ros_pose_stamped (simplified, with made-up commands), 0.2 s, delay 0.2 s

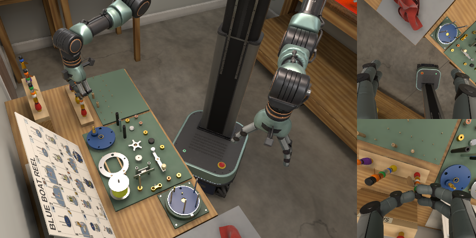R 564 -442 135, 0 0 -100, 32 95 0, 2, tips 0 -11 129, 12 8 130, -12 9 131. L 657 237 311, 0 0 -100, 0 -100 0, 126, tips 0 75 145, 12 -74 147, -12 -74 147. Base. Camera 1242 185 1007, -63 -21 -75, -39 92 7
right_pose: {position: {x: 0.5636, y: -0.4421, z: 0.1350}, orientation: {x: 0.161, y: 0.987, z: 0.000, w: 0.001}}
right_gripper: {position: 0.0019}
right_thumb: {thumb_x: 0.0000, thumb_y: -0.0108, thumb_z: 0.1293}
right_index: {index_x: 0.0115, index_y: 0.0077, index_z: 0.1300}
right_middle: {middle_x: -0.0115, middle_y: 0.0087, middle_z: 0.1307}
left_pose: {position: {x: 0.6567, y: 0.2368, z: 0.3112}, orientation: {x: -1.000, y: 0.000, z: 0.001, w: 0.001}}
left_gripper: {position: 0.1261}
left_thumb: {thumb_x: 0.0000, thumb_y: 0.0751, thumb_z: 0.1454}
left_index: {index_x: 0.0115, index_y: -0.0741, index_z: 0.1465}
left_middle: {middle_x: -0.0115, middle_y: -0.0741, middle_z: 0.1465}
base: {forward: 0.0000, left: 0.0000, turn_left: 0.000}

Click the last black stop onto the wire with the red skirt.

right_pose: {position: {x: 0.5636, y: -0.4423, z: 0.1303}, orientation: {x: 0.161, y: 0.987, z: 0.000, w: 0.001}}
right_gripper: {position: 0.0002}
right_thumb: {thumb_x: 0.0000, thumb_y: -0.0081, thumb_z: 0.1280}
right_index: {index_x: 0.0115, index_y: 0.0066, index_z: 0.1299}
right_middle: {middle_x: -0.0115, middle_y: 0.0062, middle_z: 0.1294}
left_pose: {position: {x: 0.6567, y: 0.2369, z: 0.3111}, orientation: {x: -1.000, y: 0.000, z: 0.001, w: 0.001}}
